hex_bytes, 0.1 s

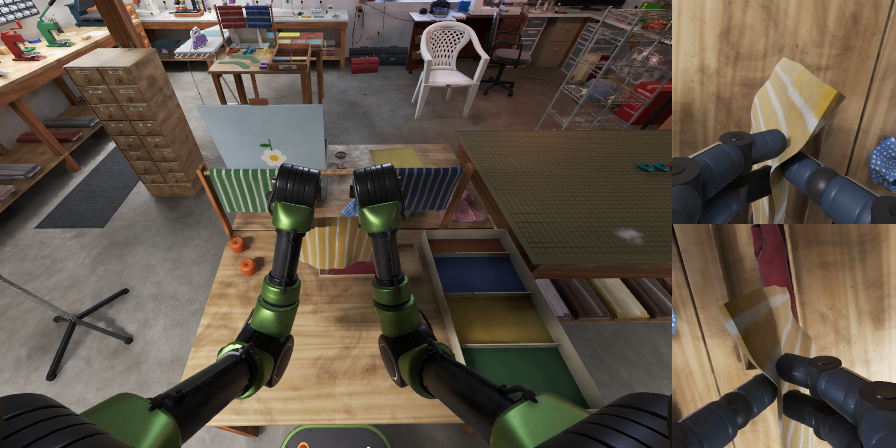R 79 524 485, 1 99 17, -6 17 -98, 0, tips 0 -12 144, 12 4 146, -12 4 146. L -78 525 487, -2 98 17, -7 -17 98, 0, tips 0 7 144, 12 -7 146, -12 -8 145. Base. Head 0 48. Camera 881, 0 74 67, 100 0 0

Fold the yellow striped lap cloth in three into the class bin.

800800800800800800FFF800800800800800800800800800800800800800800800FFF800800800800800800800800800800800800800800
